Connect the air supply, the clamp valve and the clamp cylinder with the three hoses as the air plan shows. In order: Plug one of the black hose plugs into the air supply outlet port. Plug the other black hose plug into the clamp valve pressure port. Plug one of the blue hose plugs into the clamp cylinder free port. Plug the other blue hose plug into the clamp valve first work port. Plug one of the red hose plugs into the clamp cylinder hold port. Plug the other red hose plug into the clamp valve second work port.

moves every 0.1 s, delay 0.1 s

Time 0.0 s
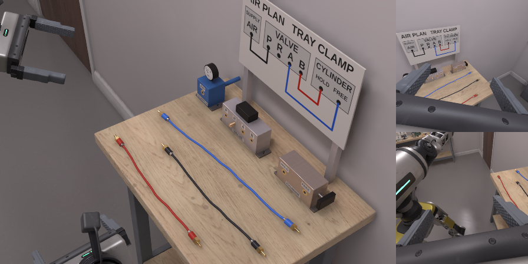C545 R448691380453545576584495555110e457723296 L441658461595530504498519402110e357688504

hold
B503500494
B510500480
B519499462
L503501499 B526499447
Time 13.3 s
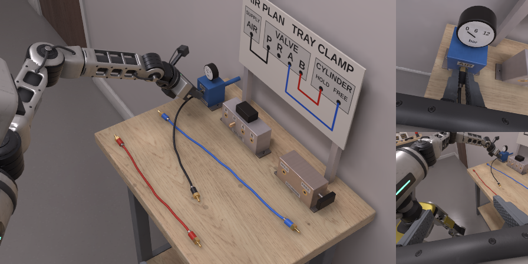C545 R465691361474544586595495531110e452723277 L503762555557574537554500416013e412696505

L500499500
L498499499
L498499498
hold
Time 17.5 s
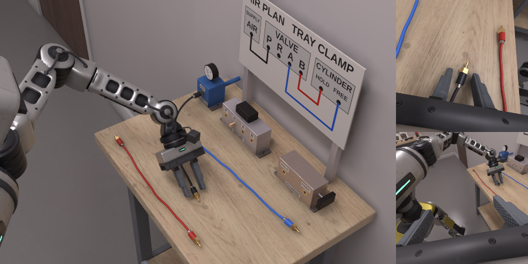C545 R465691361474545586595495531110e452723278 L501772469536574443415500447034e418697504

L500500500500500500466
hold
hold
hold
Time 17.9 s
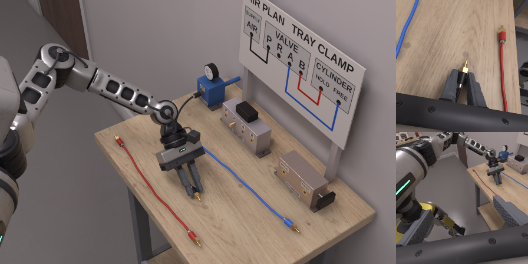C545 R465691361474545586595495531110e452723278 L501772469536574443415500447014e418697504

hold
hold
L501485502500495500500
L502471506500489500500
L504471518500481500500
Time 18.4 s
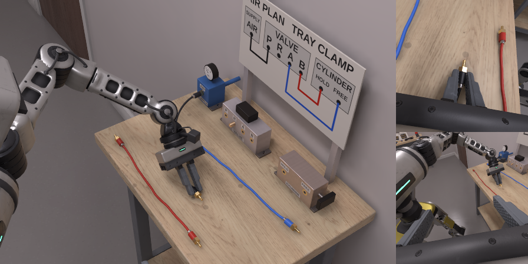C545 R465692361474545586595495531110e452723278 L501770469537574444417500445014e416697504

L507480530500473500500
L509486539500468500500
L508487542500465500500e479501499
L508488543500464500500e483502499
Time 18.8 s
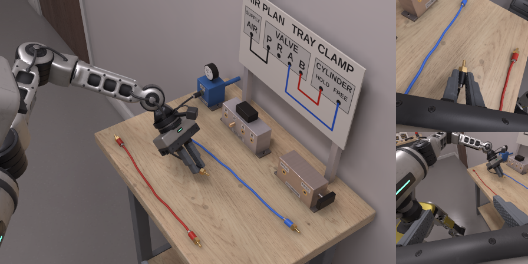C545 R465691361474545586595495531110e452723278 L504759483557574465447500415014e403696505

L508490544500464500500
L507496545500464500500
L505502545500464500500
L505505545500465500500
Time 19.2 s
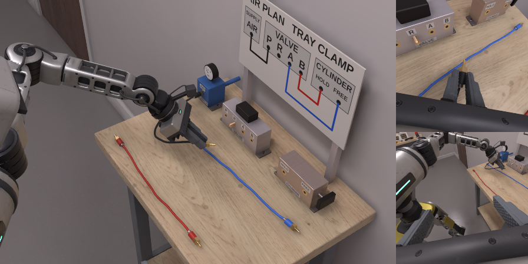C545 R465691361474545586595495531110e452723278 L507756502567574498497500400014e401696505

L505507544500465500500
L505507541500468500500
L507508536500473500500
L512510527500483501500
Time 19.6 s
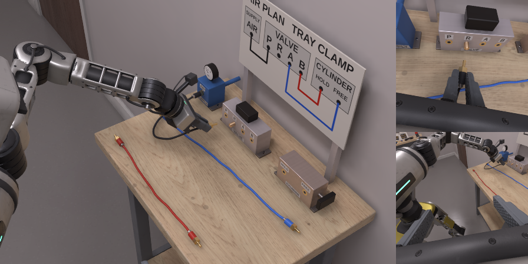C545 R465691361474545586595495531110e452723278 L509759520561574529544499410014e409696505

L515512518500492501500
L511508509
hold
hold
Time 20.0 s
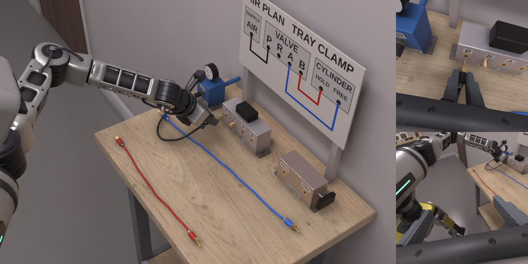C545 R465691361474545586595495531110e452723278 L515762526556574536554500416014e416696504

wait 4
L499500500
hold
hold
hold
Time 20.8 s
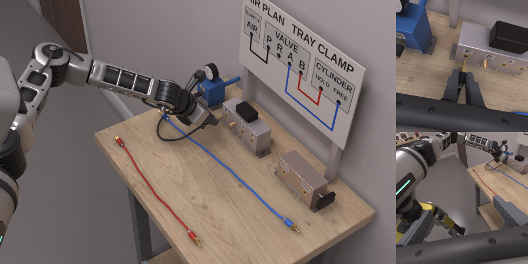C545 R465691361474545586595495531110e452723278 L514762526557574536554500416014e415696504

L502500501
L504500502
L506500503
L506500503
L506500504
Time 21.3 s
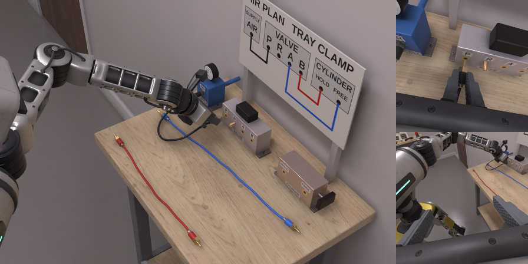C545 R465691361474545586595495531110e452723278 L515762527556574536554500416014e417696504

L506500504
L504500503
hold
hold
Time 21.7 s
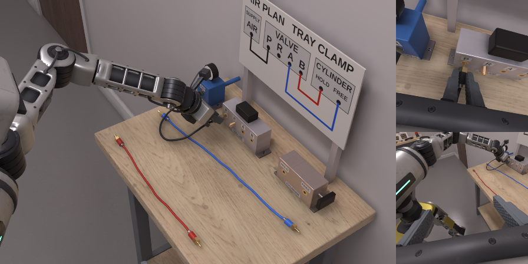C545 R465691361474545586595495531110e452723278 L517762528556575535554500416014e419696504

L504500503
L507500505
L508500506
L507500505
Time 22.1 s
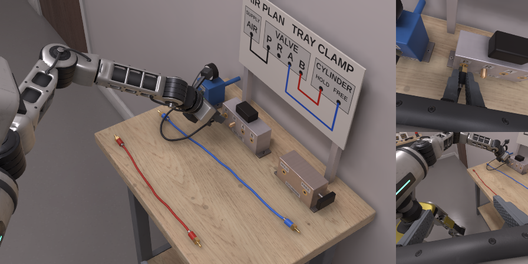C545 R465691361474545586595495531110e452723278 L518762529556575535554500416014e420697504

L509500507
L511500507
L510500507
hold
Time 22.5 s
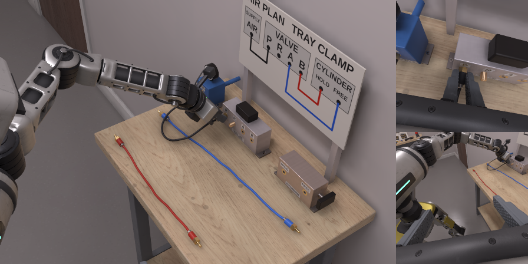C545 R465691361474545586595495531110e452723278 L520762530555576535554500416014e422697503

L505500504
L502500502
L500500500
L498500499
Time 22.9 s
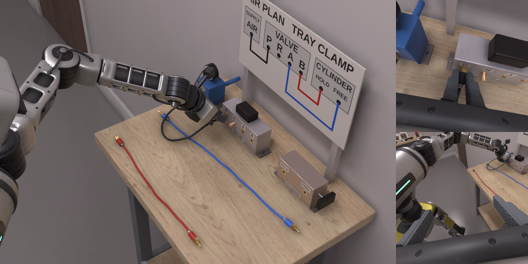C545 R465691361474545586595495531110e452723278 L520762530556575536554500416014e421697503

hold
L498499499
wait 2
L499499499500500500517
L500499500
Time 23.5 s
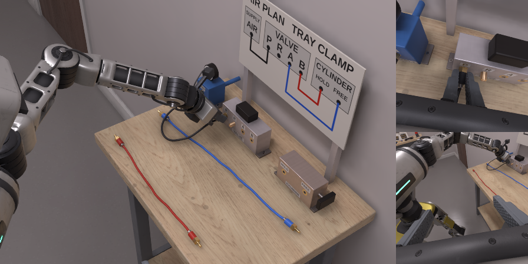C545 R465691361474545586595495531110e452723278 L520762530557574536554500416015e421697503

hold
L500499501
L500498500
L499495499
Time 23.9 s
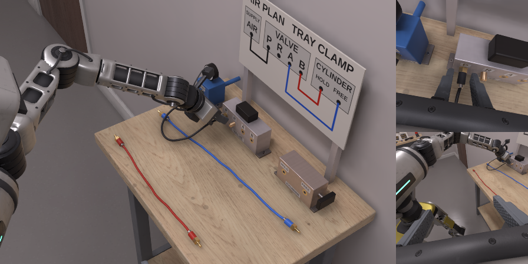C545 R465691361474545586595495531110e452723278 L519762530557574536554500416031e421697503

L494486495
L490478488501502500505
L496479472500509499500
L506486456500517499505
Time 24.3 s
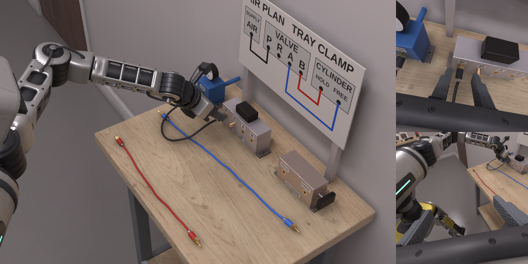C545 R465691361474545586595495531110e452723278 L517754524559574533549500413036e415696504

L514493444500523499500
L518497438500526498504
L519497436499528498500
L520498437499528498504
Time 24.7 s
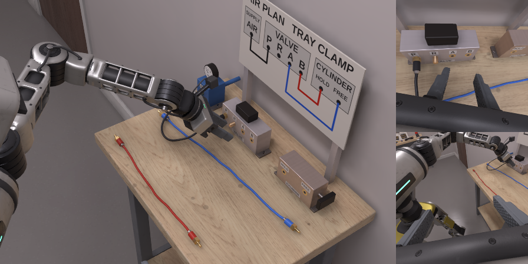C545 R465691361474545586595495531110e452723278 L524752498569572509514499401045e417696504

Re500499500 L523500438500528498500e525497495
L527504440500528498500e533496492
L533507446500527498500e542498488
L536513451500527499503
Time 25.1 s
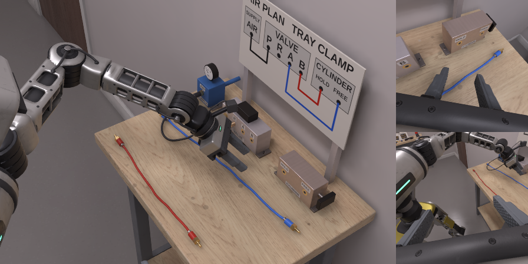C545 R465691361474545586595495531110e452723278 L535754472568570480473499404049e431695501

L538513453500527498500
L537513454500526498500
L533512459500523499500
L528510465499520499500
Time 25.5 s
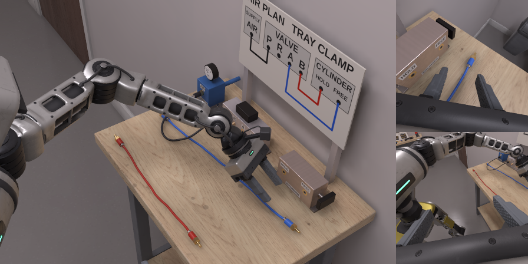C545 R465691361474545586595495531110e452723278 L551759453557569456440500420052e451701489

L521508473499516498500
L515506480500512498503
L508503489500507499500
hold
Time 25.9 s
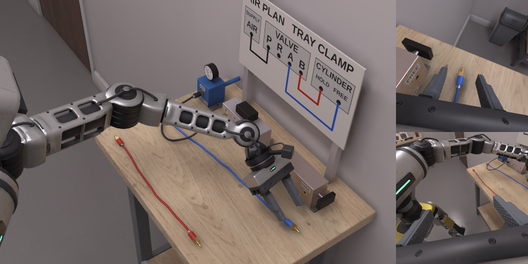C545 R465691361474545586595495531110e452723278 L558762444549568445426500433055e461707478

L500500501
hold
hold
hold
L500507500501500500492
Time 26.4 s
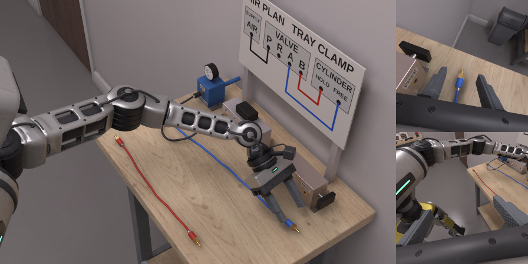C545 R465691361474545586595495531110e452723278 L558762444549568445426500433055e461707478

L500514500501500500483
L500518499500500500500
L500517499500500500495
L499515500500500500500
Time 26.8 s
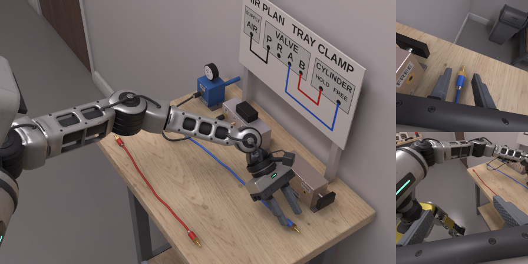C545 R465691361474545586595495531110e452723278 L558768444549568446426500433033e462711476

L500511500
L500507500
L500503500
hold
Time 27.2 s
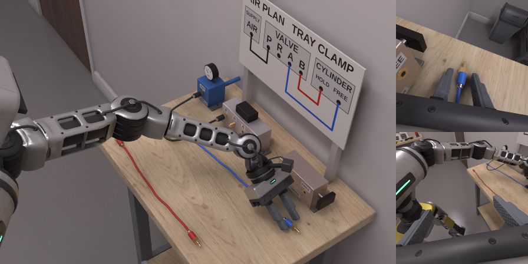C545 R465691361474545586595495531110e452723278 L558772444549568446426500433033e462713475

hold
L500500500500500500467
hold
hold
hold
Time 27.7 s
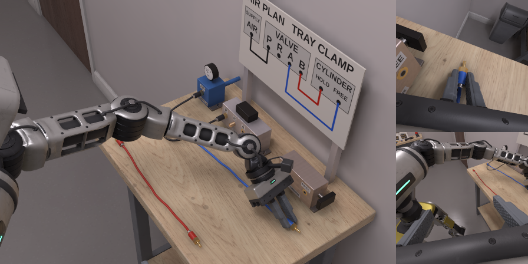C545 R465691361474545586595495531110e452723278 L558772444549568446426500433013e462713475

hold
hold
L497487498500497500500
L494475497500492500500
L493473498500485500500
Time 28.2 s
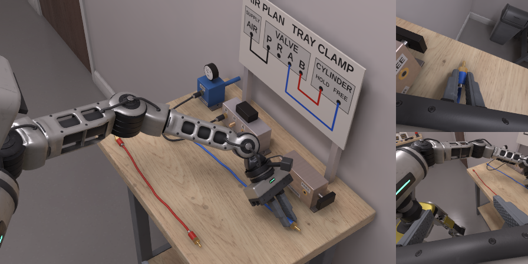C545 R465691361474545586595495531110e452723278 L557766443552568449430501429013e459709480

L494480499500480501500
L495487500500480501500
L496491501499483500500e500469504
L497494502499485500500e501471499
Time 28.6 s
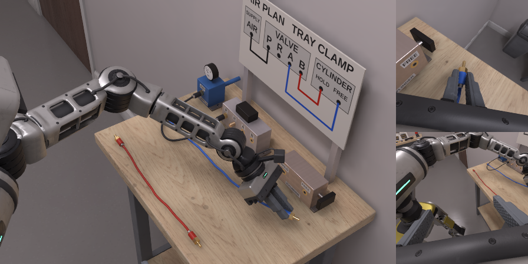C545 R465691361474545586595495531110e452723278 L554760443564568465451501413013e456696485

L497494502500485501500e501477498
L496495501500484501500e499488500
L497494502500482501500e497502503
L498493504499479500500
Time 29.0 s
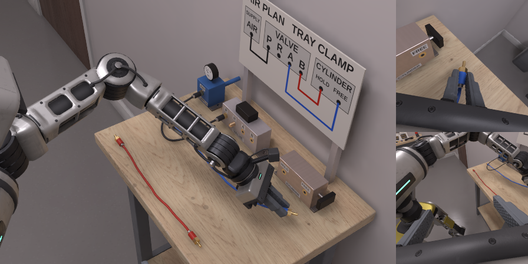C545 R465691361474545586595495531110e452723278 L553758444570569480473500404013e456691485

L498494506500476499500
L501498509500472499500
L504502512500469500500
L504506513500468500500e520504480
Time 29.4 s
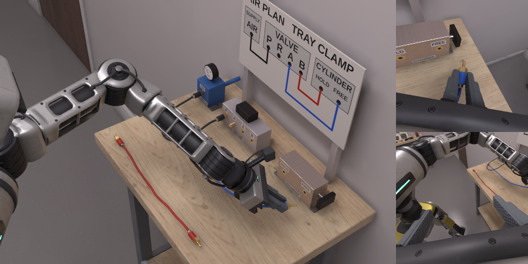C545 R465691361474545586595495531110e452723278 L553757447572569509512500401013e458694483

L504506512500469500500e523500475
L506506513500473500500e521501475
L509508513500479500500
L513511513500487500500
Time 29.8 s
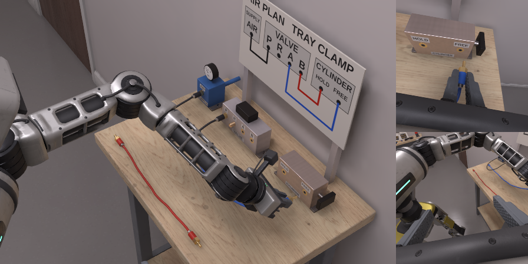C545 R465692361474545586595495531110e452723278 L555759452564569534547500412013e465695475

L514510511
L508506506500499500500
hold
hold
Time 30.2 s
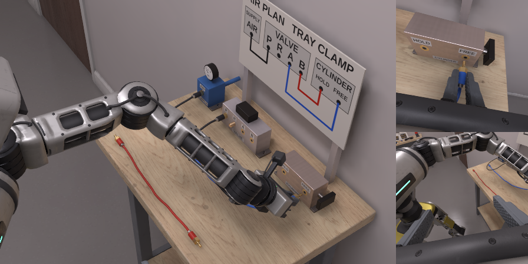C545 R465691361474545586595495531110e452723278 L559762456561569539554500416013e469698469

hold
L502499502
L504499503
L506499503
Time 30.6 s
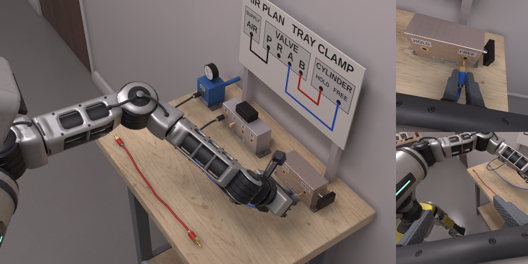C545 R465691361474545586595495531110e452723278 L560762456561569539554500416013e469698469

L506500503
L506500503
L505500503
hold
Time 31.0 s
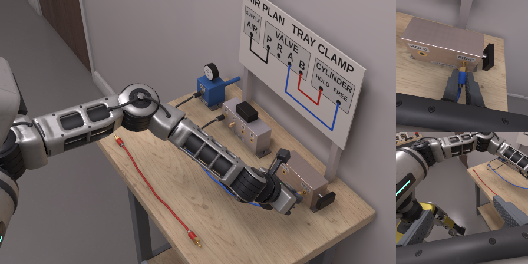C545 R465691361474545586595495531110e452723278 L562762458561569539554500416013e469698468

hold
hold
L505500503
L507500505
L508500505
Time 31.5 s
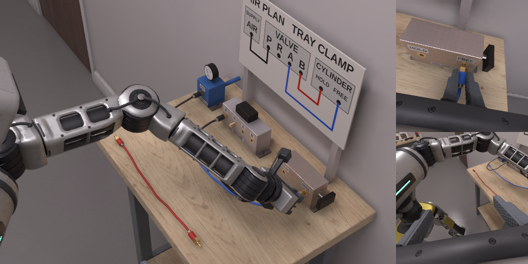C545 R465691361474545586595495531110e452723278 L563762458561569539554500416013e470699467

L508500505
L510500506
L511500507
L510500507
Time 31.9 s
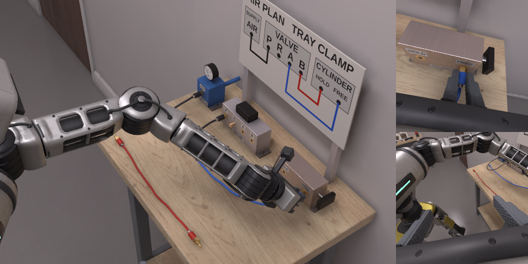C545 R465691361474545586595495531110e452723278 L564762459560569539554500416013e470699466

L507499505
L505499504
L503499502
L500499500
L498499499
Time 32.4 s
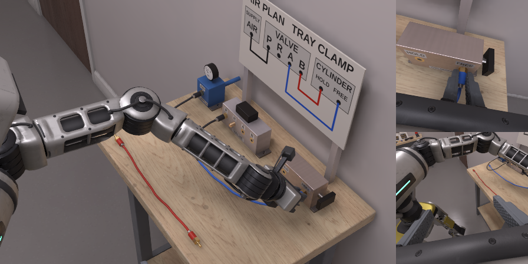C545 R465691361474545586595495531110e452723278 L565762459561569539554500416013e470699467

hold
hold
L499499499500500500517
L500499500
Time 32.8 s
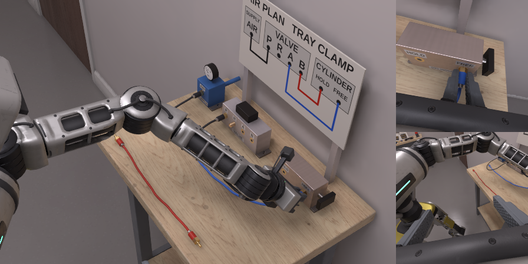C545 R465691361474545586595495531110e452723278 L565762459561569539554500416013e470699467

L500498500
hold
L500498500
L499495500
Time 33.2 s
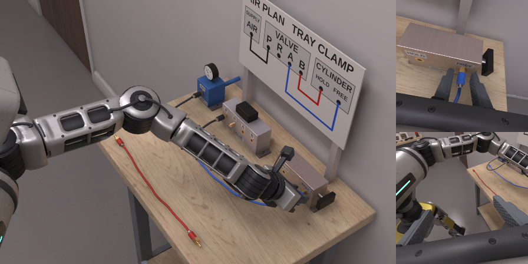C545 R465691361474545586595495531110e452723278 L565762459561569539554500416030e470699467

L493486497500499500500
L484478497500498500505
L472479509500492500500
L462486526500485500507
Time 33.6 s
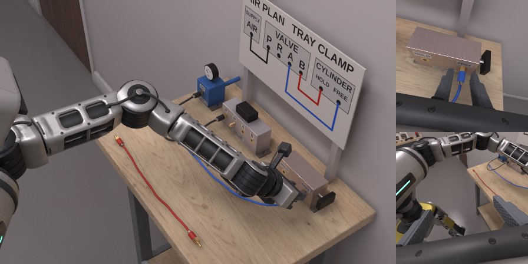C545 R465691361474545586595495531110e452723278 L560755458561568541556500417036e467694473

L456493539499480500500e481491525
L453496545499477500504
L451498547499476501500
L450500547499476501504
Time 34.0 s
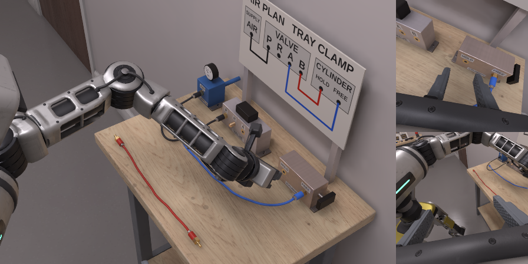C545 R465691361474544586595495531110e452723278 L541751475546569556578499437043e457692484

L450500547500476501500
L450500548500475501500
L452504548499475501500
L453508548499475500503
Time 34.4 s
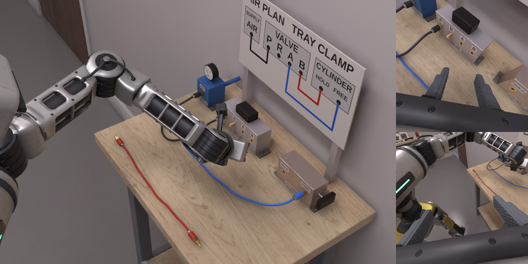C545 R465691361474545586595495531110e452723277 L520751495524570568595499468047e446693493

L455511548500476500500
L456512548500476501500
L456512547499477501500
L458512544499478501503
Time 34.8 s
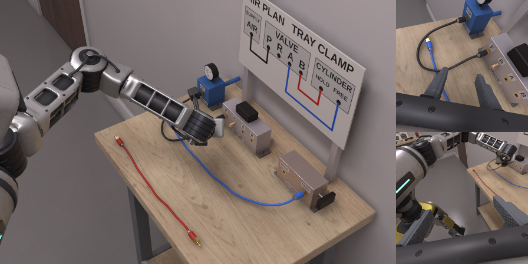C545 R465691361474545586595495531110e452723277 L501756516498571571600499503050e435695499

L463510540500480500500
L468509534500482500500
L475507526499486500500
L481505519499490500500
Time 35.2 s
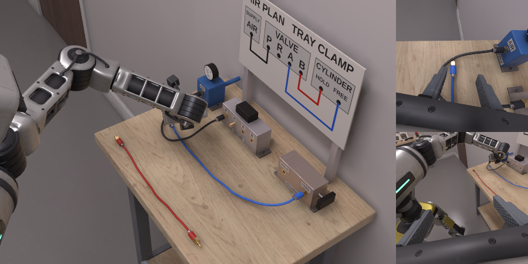C545 R465691361474545586595495531110e452723277 L486760532478571567595499531053e430696501

L490502511500495500500
L496501504
hold
hold
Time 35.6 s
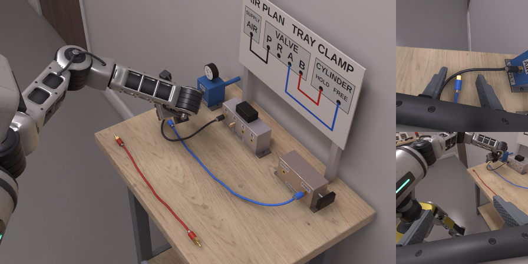C545 R465691361474545586595495531110e452723277 L482761536474572565593500537053e429696501

L502507498500500500489
L503514496500500501481
L502518496e512501497
L502517498500500500500
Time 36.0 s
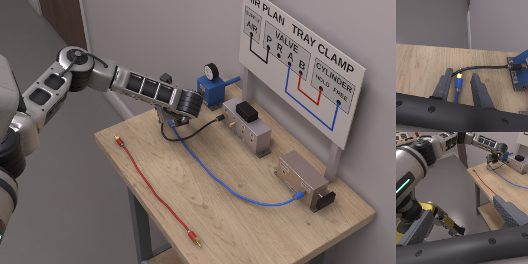C545 R465691361474545586595495531110e452723278 L483765535473571565593501537034e432697500

L501514499
L500512499
L500508500
L500504500
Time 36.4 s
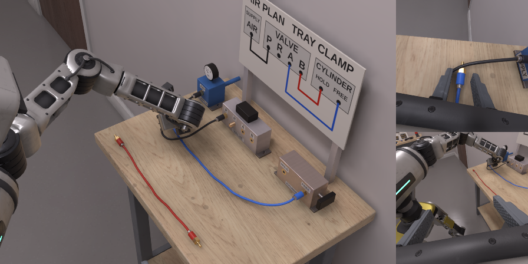C545 R465691361474545586595495531110e452723278 L483771535473571565593500538034e434698499

hold
L500504500500500500466
hold
hold
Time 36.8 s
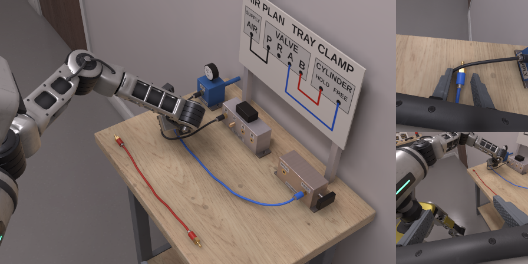C545 R465691361474545586595495531110e452723278 L483771535473571565593501538015e435698499

hold
hold
hold
L502487500500503500500
L504473498500508500500
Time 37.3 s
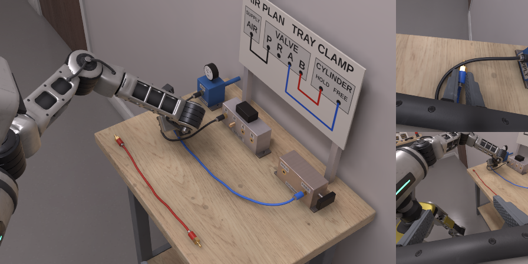C545 R465691361474545586595495531110e452723278 L483771535473571566593500538013e434698499

L512471492500516500500
L521478486501523500500
L528484482501528500500
L530487479500531500500
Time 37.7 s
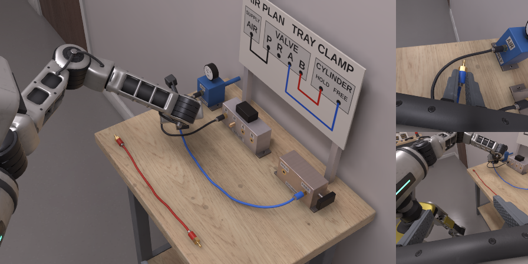C545 R465691361474545586595495531110e452723278 L491759529496570571600500506013e427695502

L531488477500533500500
L531490477500533500500
L531496476500532500500
L532502475499532500500
